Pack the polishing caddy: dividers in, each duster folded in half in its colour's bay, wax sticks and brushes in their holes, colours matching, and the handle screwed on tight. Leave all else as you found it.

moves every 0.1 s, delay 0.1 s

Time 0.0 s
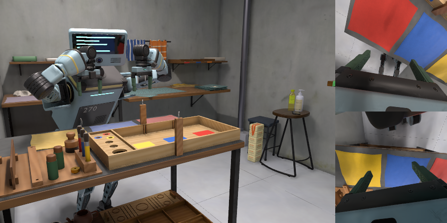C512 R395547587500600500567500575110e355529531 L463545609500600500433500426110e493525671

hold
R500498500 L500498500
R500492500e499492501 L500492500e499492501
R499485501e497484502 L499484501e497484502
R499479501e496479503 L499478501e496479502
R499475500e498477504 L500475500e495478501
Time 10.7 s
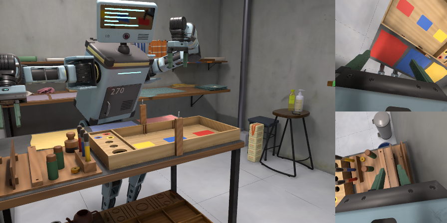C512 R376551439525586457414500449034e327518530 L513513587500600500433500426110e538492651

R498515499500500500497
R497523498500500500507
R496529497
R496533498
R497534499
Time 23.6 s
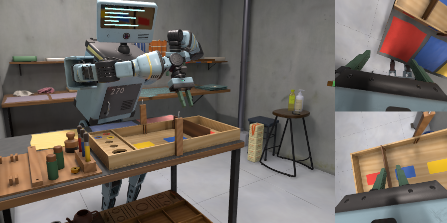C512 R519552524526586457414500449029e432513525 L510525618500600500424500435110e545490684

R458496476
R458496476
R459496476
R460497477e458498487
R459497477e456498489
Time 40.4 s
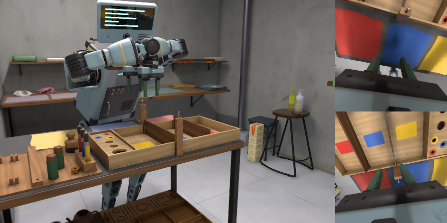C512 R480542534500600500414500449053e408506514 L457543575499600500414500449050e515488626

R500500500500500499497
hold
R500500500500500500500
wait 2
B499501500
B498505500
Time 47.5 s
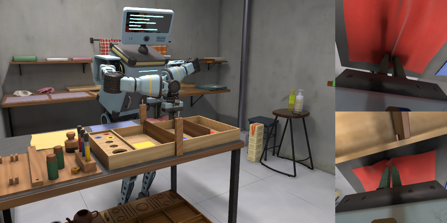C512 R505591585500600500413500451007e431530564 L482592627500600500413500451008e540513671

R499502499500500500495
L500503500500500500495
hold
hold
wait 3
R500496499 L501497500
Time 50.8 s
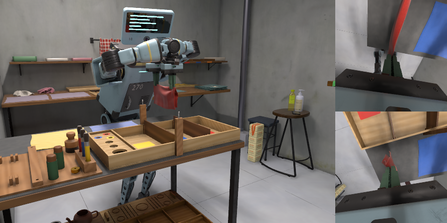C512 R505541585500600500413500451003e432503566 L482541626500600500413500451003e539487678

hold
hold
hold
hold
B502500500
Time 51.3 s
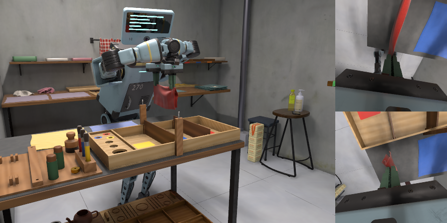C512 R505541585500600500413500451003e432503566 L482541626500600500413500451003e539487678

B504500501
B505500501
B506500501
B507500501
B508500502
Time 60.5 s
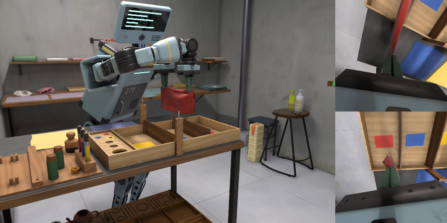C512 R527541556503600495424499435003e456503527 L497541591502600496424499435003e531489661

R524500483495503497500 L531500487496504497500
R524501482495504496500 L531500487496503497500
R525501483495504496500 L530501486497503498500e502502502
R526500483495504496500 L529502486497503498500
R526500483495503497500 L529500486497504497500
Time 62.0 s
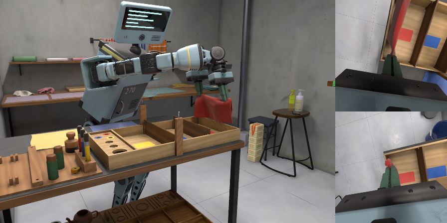C512 R566549533518594469414500449003e479506551 L542550574513597478414500448003e536501663

hold
hold
hold
hold
hold
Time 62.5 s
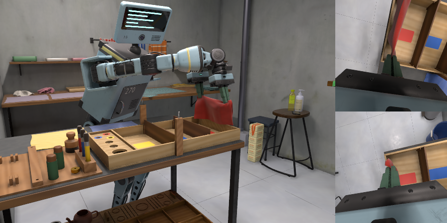C512 R566551533519593469414500448003e479507551 L542551574513597478414500449003e536502663

L500500500
hold
hold
R501503501 L501503502
R502507502 L502506503501501501500
R503511504499501499500 L503509505502501501500
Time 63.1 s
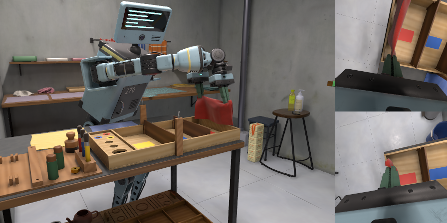C512 R566551534519593469414500449003e479508551 L542552574513597478414500449003e537502663

R504512505498501499500 L503511505503500501500
R503513505498500499500 L503513505504500502500
R502514504 L503515505503500502500
R501514501501500500500 L502516502502500501500
R499514500503500501500 L499515499502500501500
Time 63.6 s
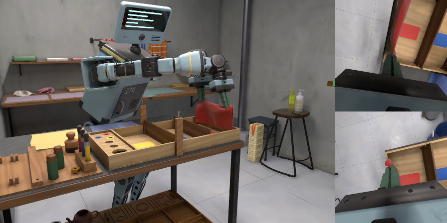C512 R568558536520592467414500449003e480511551 L544558577510598483414500449003e537506663

R496514498503500502500 L495514497502500501500
R494514495503500502500 L494513496
R493512494503500502500 L493512494501500500500
R491511494503500502500 L491511494501501501500
R490512494503501502500 L490511495502501501500
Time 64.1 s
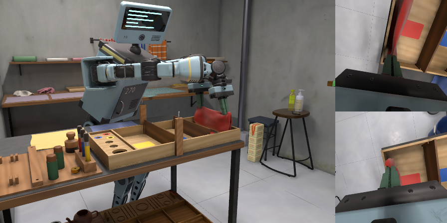C512 R566565534517594472414500449003e479515550 L542566575509599486414500449003e536509660

R490512494503501501500 L490511495
R491511494502500501500 L490511494501500501500
R490511494502500501500 L490510494501500501500
R491511494503500502500 L490510494
R491510493503500502500 L491510494501500500500
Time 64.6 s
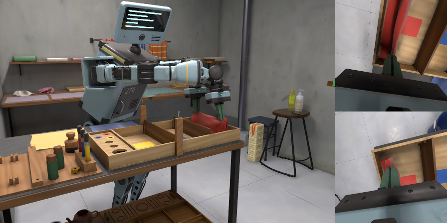C512 R560571531514596476414500449003e475518544 L536572572507599488414500449003e533513655

R491510493502500501500 L490510494
R491509494502500501500 L490509494501500500500
R495505497 L494506497
hold
R500500500
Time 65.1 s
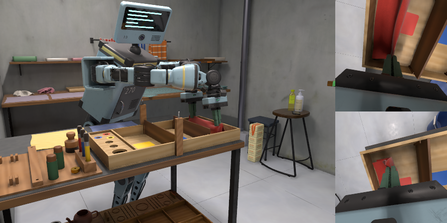C512 R556576528512597480414500449003e473520540 L532577568507599490414501449003e530515651

L500500500
hold
hold
hold
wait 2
Le501511501
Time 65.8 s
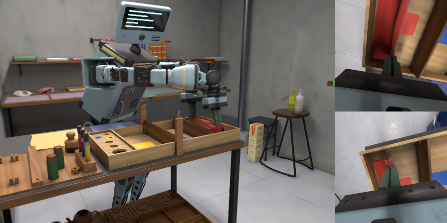C512 R556576528512597480414500449003e472520540 L532577569506599490414500449003e530516651

Le501519501
Le500519500
R500501499 L500501500e499515499
R498503498501501500500 L498503499e498510498
R495504497501501501500 L495504496501500501500
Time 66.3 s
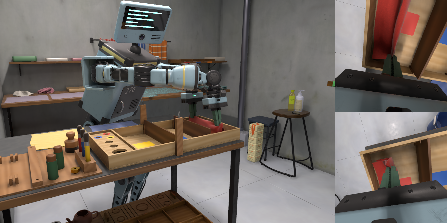C512 R556576528512597480414500448003e472520540 L532577569506599490414500449003e530523651

R493507495502500501500 L492507494
R491509494503500501500 L490509493
R490509494503500501500 L490509494501501500500
R491509494502500502500 L491509494
R491509494502500502500 L490509494501500501500
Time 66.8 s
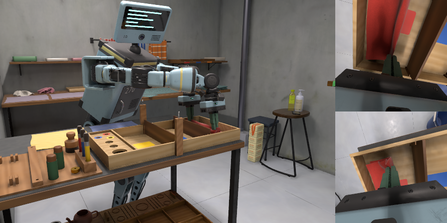C512 R552580525510598484414501449003e470522537 L528581566505600491414500449003e526526648

R490508493503500502500 L491509494
R490507493 L491508493501500500500
R490507493502501501500 L492506494
R490508493502501501500 L494504496
R492507495502500501500
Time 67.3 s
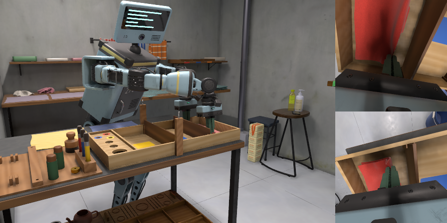C512 R547585522507599488414500449003e466524534 L523585562504600493414500449003e521528643

R495504497
hold
hold
L499501500499500500500
R500500499 L499502499497500499500
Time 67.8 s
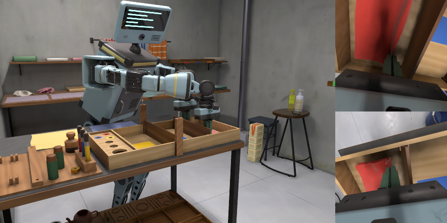C512 R544587520506599490414500449003e465525532 L522586562505600493414500449003e521528643

R500501499 L499503498496501498500
R500501499500500501500 L498503497495501497500
R500501499 L498503497495500497500
L498502498496500498500
R500501499
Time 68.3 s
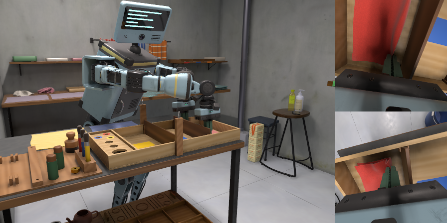C512 R544587520505599490414499449003e465525533 L521587561509599485414500449003e524529645

hold
hold
hold
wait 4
R500500500500500500515 L500500500500500500514
R500500500500500500511 L500500500500500500511
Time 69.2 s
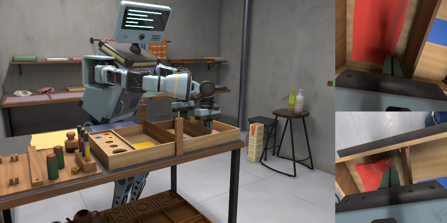C512 R544587520505599490414499449003e465525533 L521587560509598484414500449003e524529646

hold
hold
hold
hold
R498496499 L498496499499500500500
R496490497 L496491497498500499500
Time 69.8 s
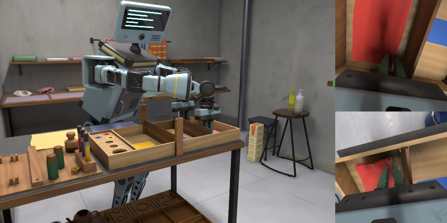C512 R544587519505599490414499449014e465525533 L521587560509598484414500449014e524529646

R497483497 L496483497498500498500
R498479498 L497478499498500499500
R500477500 L501476500
R502476501 L502476500501500501500
R502476502 L502476500
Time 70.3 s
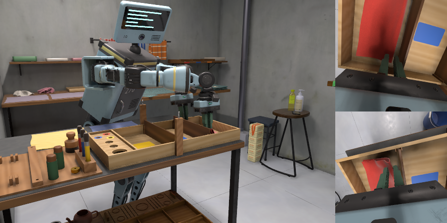C512 R543576519505599490414500449014e464521531 L520577560511598481414500449014e525525647

R501477502 L501476500
R502477502 L502477501501500500500
R502476502 L502478502502500501500
R502476501 L501477501
R502477501 L501477501501500501500
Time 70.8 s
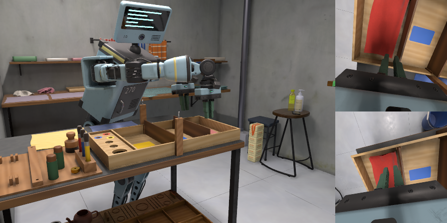C512 R544563520505599490414499449014e465515532 L521564560509598483414500449014e525517646

R502477501 L501477501
R502478501 L501484501501500500500
R501487501 L500492500
R500496500
hold
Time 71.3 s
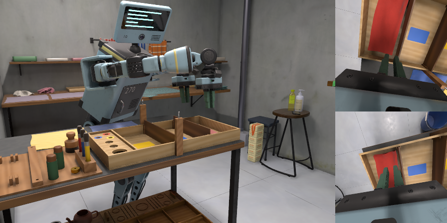C512 R545553520505599490414499449014e466509534 L521555560509598484414500449014e524512645

hold
R494498507501499500503 L493498507501499501503
R487495516501498501509 L484495515502498501509
R480492525502497501500e483494485 L475491524503496502500
R476491532502496502506e480493485 L469489530504495503506
R474490536502495502500 L466488533504495503500
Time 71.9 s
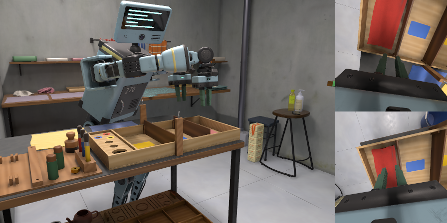C512 R540552526505600492416500446023e461508530 L515553566507599487416499446023e526511648

R474489537503495502506 L465488534504495503506
R475488536503495502500 L466487533504495503500e506488509
R475491536503495502506 L466488532505495503506e504481508
R475491536503496502500 L466489532505495503500e502484506
R476490535503496502503e496496498 L467489532505496503503e501485506
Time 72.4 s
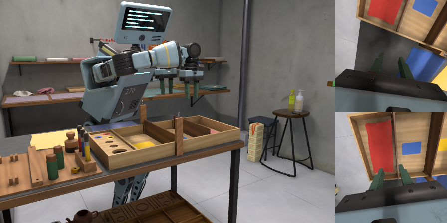C512 R526546546502600496421499438041e453506524 L496546584503600495421499439041e531506653

R480492529503496502500e495498497 L474492527504496503500e500487505
R485494520502497501500 L482494519503497502500
R492496510 L490496510
L496498503
R500501501501500501500
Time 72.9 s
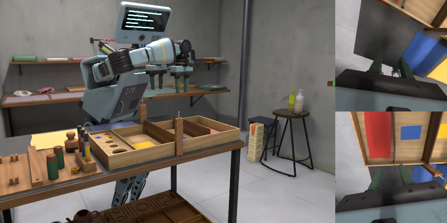C512 R516542559501600499425500434044e450504523 L484542596500600500425500434044e531500656

hold
hold
B493497495
B481492487
B468486479
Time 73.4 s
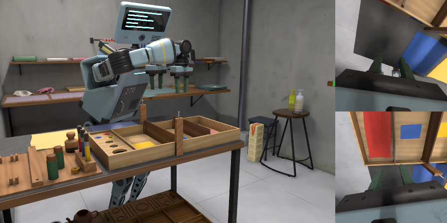C512 R515543559499600500424500435044e448504523 L483542596500600500424500434044e530500655

B458481473
B450478468
B446477465
B446477465
B450478467
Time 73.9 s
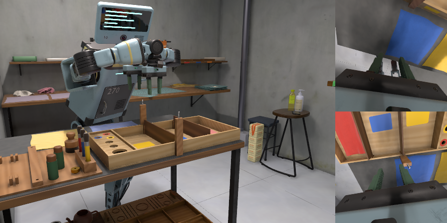C512 R478542552500600500418500443044e408504523 L450542592500600500418500443044e503501646

B457481471
B467486478
B480491486
B492496494
hold
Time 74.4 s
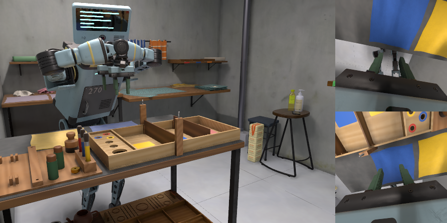C512 R443542549500600500413500451044e372504528 L419542592500600500413500451044e479500640

hold
hold
hold
hold
hold
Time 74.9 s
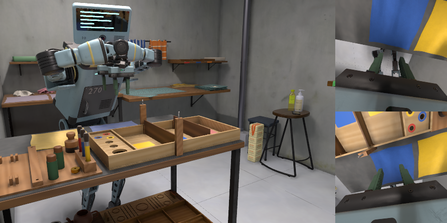C512 R444542549500600500413500451044e372504528 L420542592500600500413500451044e479500640

hold
R500509500e499500499 L500509500
R501520499 L500520500
R502532499 L501532499
R501542499 L502542500
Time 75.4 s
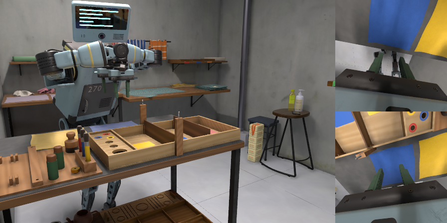C512 R444548549500600500413500451044e371505527 L420548592500600500413500451044e479501640

R501541499 L502543500
R500542499 L501543500
R500543499 L501542500
R499543499 L501542501
R500542499 L502543500
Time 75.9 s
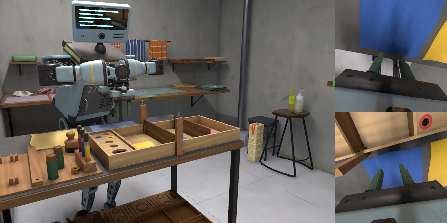C512 R444572548500600500413500451044e371516526 L420572592500600500413500451044e481514640

R500540500e501515500 L501542500
R500533500 L501533499
R500523500 L500523499500501500500
R500511501 L500511499
R500504501
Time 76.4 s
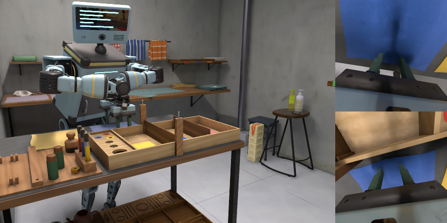C512 R444589548500600500413500451044e371525526 L421590592500600501412500452044e481526640

hold
hold
R500501500 L500501500
L500502500
R500503500 L500503500
R501504500 L499503500
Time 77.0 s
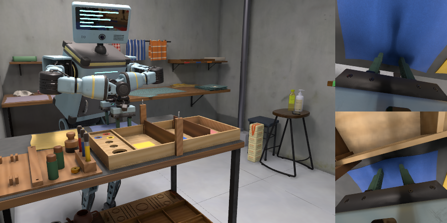C512 R445590548500600500413500451044e371525526 L421591592500600501412500452044e481526640

R500504500 L499503500
R500503500 L500503500
R500502500 L500503500
R500503500 L500503500
hold
hold
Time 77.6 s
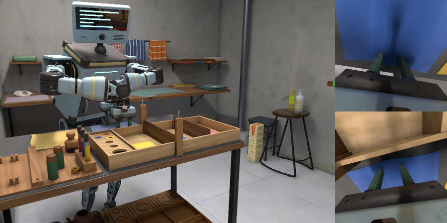C512 R445592548500600500413500451044e372526526 L421592592500600500412500452044e480527640

R500503500500500500490 L500503500500500500490
R500503500500500500490 L500503500500500500490
R500503500500500500490 L500503500500500500490
R500503500500500500490 L500503500500500500490
R499503500500500500490 L500503500500500500490
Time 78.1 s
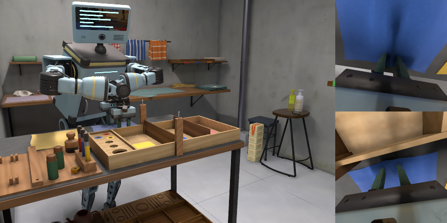C512 R445592548500600500413500451027e372526526 L421592592500600500412500452026e480527640

R499503500500500500490 L501503500500500500490
R500503500500500500490 L501503501500500500491
R500503500500500501492 L501503501501500500492
R500503500501500501493 L500503500501500500495
hold
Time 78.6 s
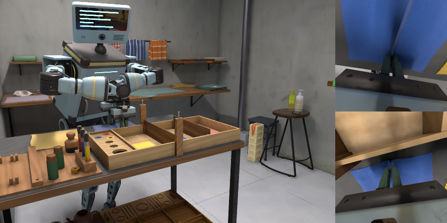C512 R445592548500600499413500451006e372526526 L421592592500600500412500452004e481527640

hold
hold
hold
L499503500500500501490
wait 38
R500496499 L499496500
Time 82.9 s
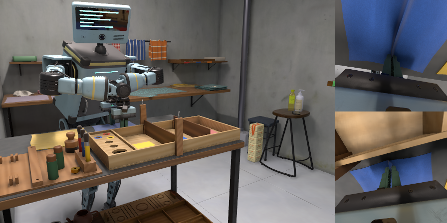C512 R445592548500600500413500451006e372526526 L421592592500600500412500452003e481527640

R500487499 L499489500
R500477500500500499495 L500478499
R500471501 L501470500
R500468500 L501467500
R501467500 L500467500
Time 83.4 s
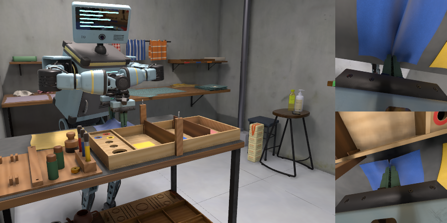C512 R445581548501600500413501451003e371522526 L421581592499600500412499452003e481523640

R500467500 L500468500e499478500
R500468500 L500468500e498478500
R500468500 L499468500
R501469500 L499469501
R502469498 L502469499500500499500
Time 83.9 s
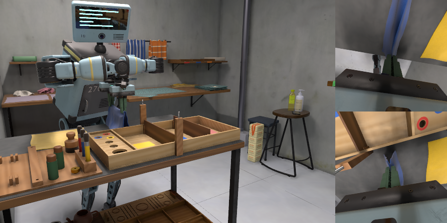C512 R445563548501600500413501451003e371514526 L421563592499600500412499452003e481512640

R504468496499500500500 L504469497499500499500
R507470492 L507470493498499499500
R510473488498500500500 L510472488497499498500
R513475485498499499500 L512475484497499498500
R515479483497499498500 L513478481496499497500
